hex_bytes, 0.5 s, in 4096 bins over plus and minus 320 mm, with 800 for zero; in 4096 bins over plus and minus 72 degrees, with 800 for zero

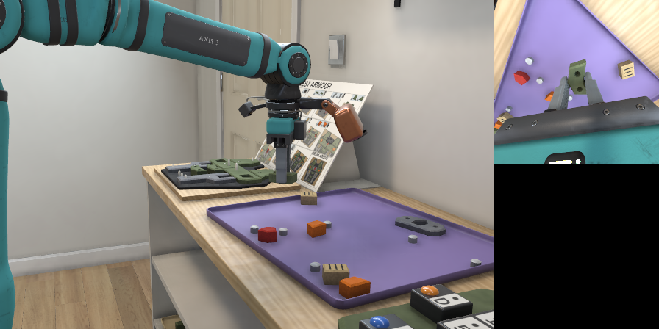R 74 239 1026, 1 100 0, 25 0 97, 27. Base. Camera 333, 0 21 98, 100 0 0

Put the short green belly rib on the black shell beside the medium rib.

B239D3802809803AD6D91800800800
